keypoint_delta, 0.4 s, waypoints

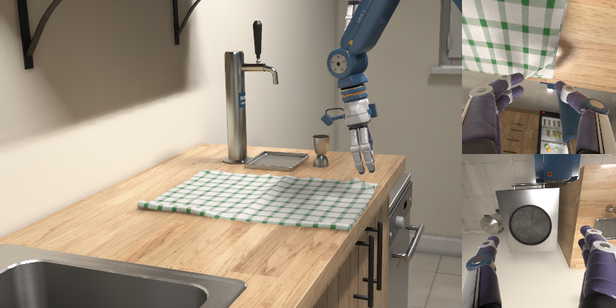R 375 115 1959, 0 100 0, -41 0 -91, 126, tips 0 -75 146, 12 74 147, -12 74 147. L 298 375 1419, 18 97 -14, 34 7 94, 50, tips 0 34 145, 12 -32 146, -12 -33 147. Camera 1340, -1 23 97, 100 4 0

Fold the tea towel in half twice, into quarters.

R500500501 L495493493503498517500505508t500500500i500499500m500500500
